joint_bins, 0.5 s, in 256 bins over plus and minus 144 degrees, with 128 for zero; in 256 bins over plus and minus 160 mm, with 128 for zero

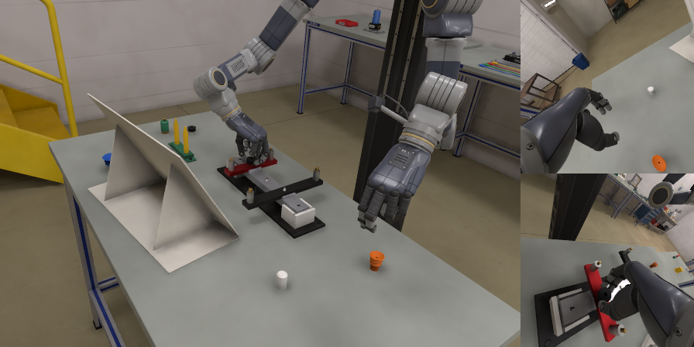R joints 32 36 -70 71 69 -94 -103, 382 -81 80, 0 0 -100, -69 72 0, 20, tips 13 28 124, 24 64 125, 5 63 125, -9 40 60, -21 40 54. L joints 70 12 -36 109 18 -83 -15, 421 398 195, 0 0 -100, -97 -24 0, 44, tips 15 -17 124, 23 -76 126, 6 -76 125, -10 -40 66, -21 -39 59. Torso joints 770. Base. Camera 962 792 635, -50 -71 -50, -83 55 5

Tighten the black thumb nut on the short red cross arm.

155 102 127 147 102 138 155 14 129 128 128 127 127 128 128 128 128 127 129 126 128 129 127 128 128 128 128 128 128 128 118 128 128 128 128 128 128 128 128 128 128 128 128 128 128 128 128 128 128 128
